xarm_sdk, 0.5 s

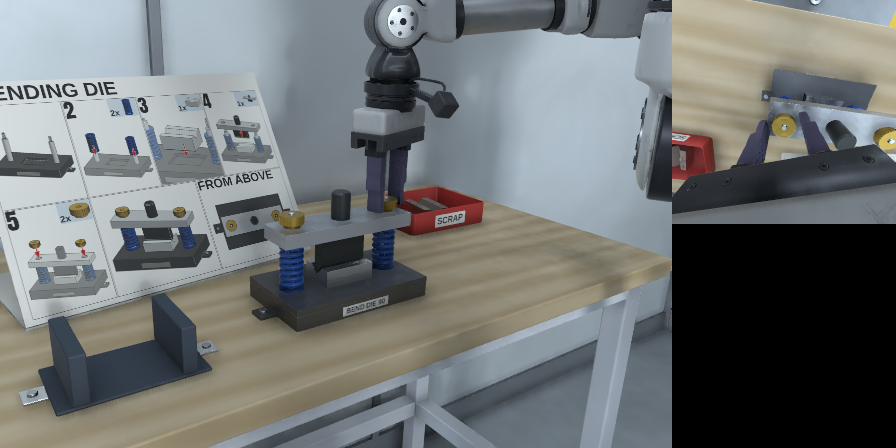R 612 36 844, 0 0 -100, -37 93 0, 42. Base. Camera 1 538 1061, 78 -54 -31, -56 -83 2
arm.set_servo_cartesian([612.4, 35.7, 843.7, -179.9, 0.0, -158.4])
arm.set_gripper_position(328)
base.move(0.0, 0.0, 0.0)

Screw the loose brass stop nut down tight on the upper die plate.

arm.set_servo_cartesian([612.8, 35.4, 908.8, -179.8, 0.1, -158.4])
arm.set_gripper_position(622)
base.move(-0.1, 0.0, 0.0)
